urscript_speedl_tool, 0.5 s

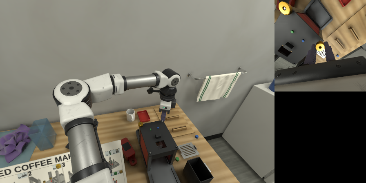R 136 466 450, 0 100 0, 28 0 96, 24. Base. Camera 679, 0 57 82, 100 0 0

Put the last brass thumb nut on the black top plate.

speedl(in_tool([0.001, 0.000, 0.010, -0.01, 0.00, -0.01]), a=5)
rq_move(253)
set_base([0.000, 0.000, 0.000])
